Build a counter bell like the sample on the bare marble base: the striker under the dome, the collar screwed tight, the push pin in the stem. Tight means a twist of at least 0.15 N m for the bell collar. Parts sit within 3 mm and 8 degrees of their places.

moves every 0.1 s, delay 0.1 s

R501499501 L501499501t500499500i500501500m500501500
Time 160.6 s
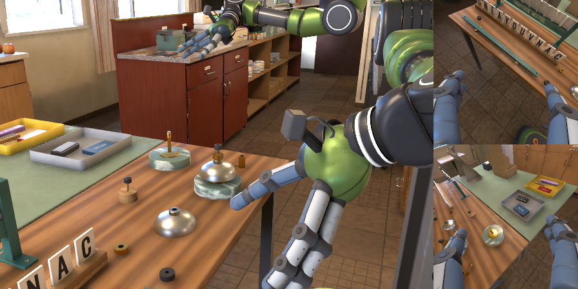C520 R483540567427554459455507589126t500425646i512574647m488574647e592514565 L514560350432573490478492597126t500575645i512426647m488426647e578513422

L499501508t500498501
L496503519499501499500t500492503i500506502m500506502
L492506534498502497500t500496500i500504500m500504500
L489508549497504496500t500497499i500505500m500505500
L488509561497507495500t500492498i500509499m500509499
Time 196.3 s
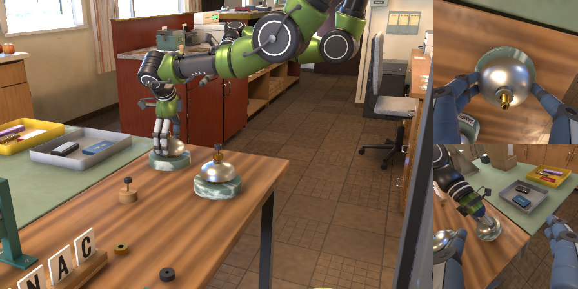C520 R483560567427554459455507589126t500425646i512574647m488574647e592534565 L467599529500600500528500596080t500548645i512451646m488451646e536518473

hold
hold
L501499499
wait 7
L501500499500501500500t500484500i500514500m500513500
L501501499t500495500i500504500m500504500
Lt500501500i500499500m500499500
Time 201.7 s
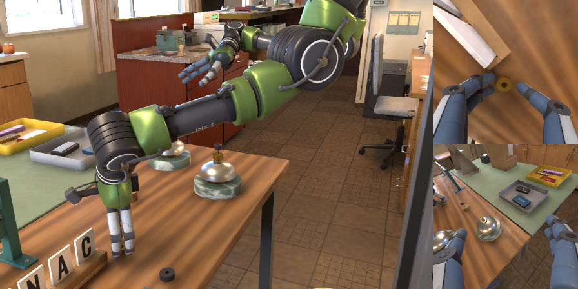C520 R483560567427555459455507589126t500425646i512574647m488574647e592534565 L456609420500600500463500593035t500526645i512474647m488474646e539523431

Lt500497500i500505499m500504500
Lt500496500m500505500
Li500505500
Lt500496500i500504500m500505500
Lt500496500i500504500m500505500
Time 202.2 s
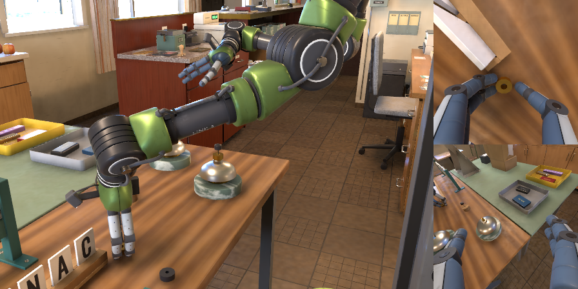C520 R483560567427554459455507589126t500425646i512574647m488574647e592534565 L456609420499600500463500593026t500523645i512479646m488479646e539523431

L501499500t500496500i500505500m500505500
Lt500496500i500504500m500505500
Lt500501500i500499500m500501500
Lt500496499i500503499m500503499
Lt500491496i500507497m500507497
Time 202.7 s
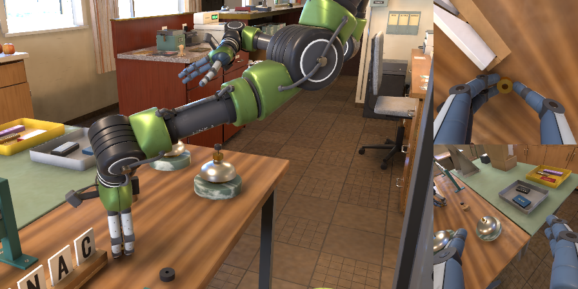C520 R483560567427554459455507589126t500425646i512574647m488574647e592534565 L456609420499600500463500593021t500520645i512482647m488483647e539523431

Lt500491497
Lt500494498i500505498m500505498
Lt500493498i500506498m500506498
hold
hold
L501489504
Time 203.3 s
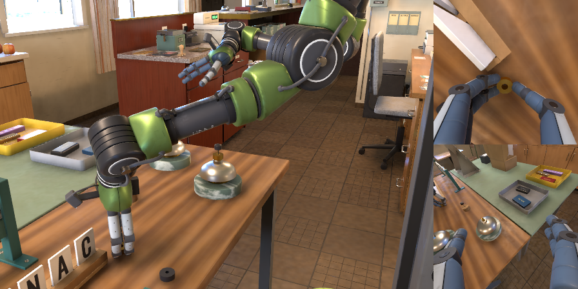C520 R483560567427554459455507589126t500425646i512574647m488574647e592534565 L456609420499600500463500593018t500518645i512483646m488484646e539523431

L502479509500498500500
L504472524500497500500
L506471539500496500500
L509475554500495500500
L509480562500495500500t500492497m500507498
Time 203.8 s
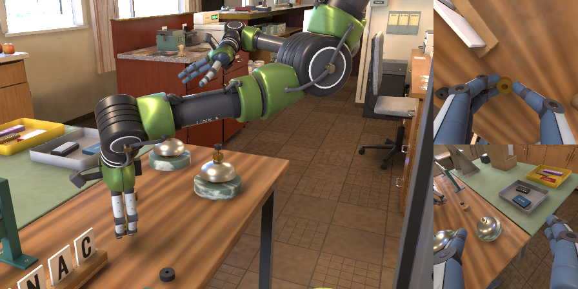C520 R483560567427555459455507589126t500425646i512574647m488574647e592534565 L457601430499600500459500591018t500518645i512483646m488484646e547528437

L510484567500495500500t500491497i500507498
L510486569500495500500
L510486569500494500500t500493498i500506498m500506498
L510486569501494500500
L510486569501494500500
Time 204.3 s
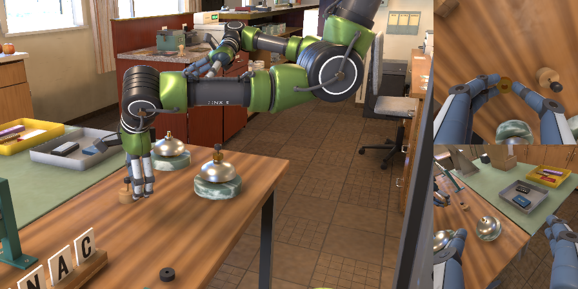C520 R483560567427555459455507589126t500425646i512574647m488574647e592534565 L461595457500600499452500588018t500518644i512482646m488484646e555532446

L510486569501495500500
L510486569500495500500
L509486569501495500500
L510486568501495500500
L510486568501494500500
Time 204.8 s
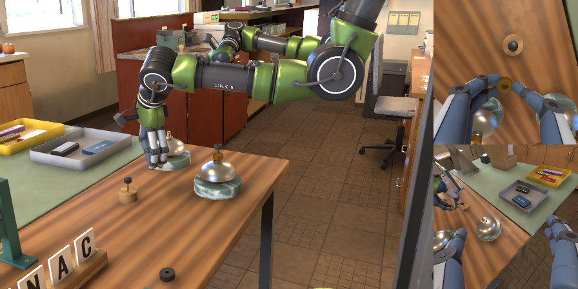C520 R483560567427554459455507589126t500425646i512574647m488574647e592534565 L464590484500600500446500584018t500518645i512482646m488484646e558533453

L510486568500494500500
L510486569500494500500
L509486569500495500500
L510486568501495500500
L510486566501495500500
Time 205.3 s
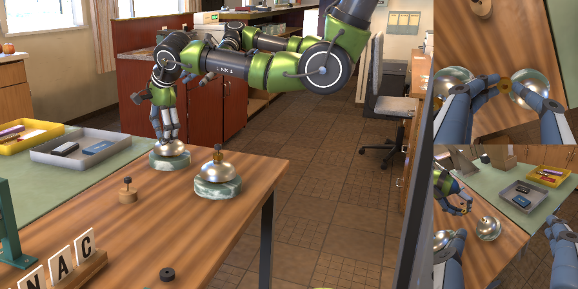C520 R483560567427554459455507589126t500425646i512574647m488574647e592534565 L467585512501600499440501580017t500518645i512482646m488484646e556531461

L509488561501495500500
L507495549
L506502536500497500500
L504504521
hold
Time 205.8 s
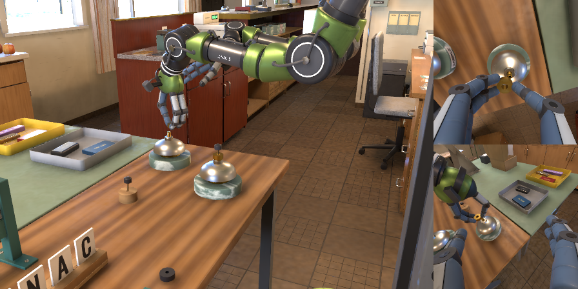C520 R483560567427554459455507589126t500425646i512574647m488574647e592534565 L470583531501600499436501577017t500518645i512482646m488484646e553528469

L501501503501500501500
L501499500
L501499499
hold
hold
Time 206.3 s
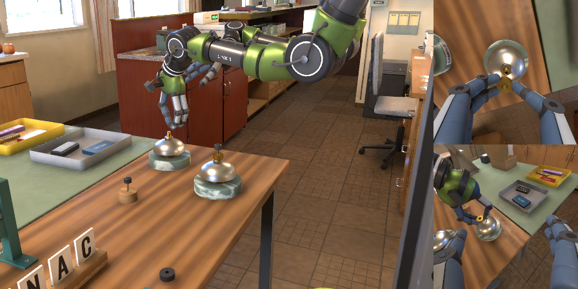C520 R483560567427554459455507589126t500425646i512574647m488574647e592534565 L470584532500600500436500577017t500518645i512482646m488484646e553528469

hold
hold
L501499498
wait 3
L500500499
L499500498
L497500497
L495500496
L495500495
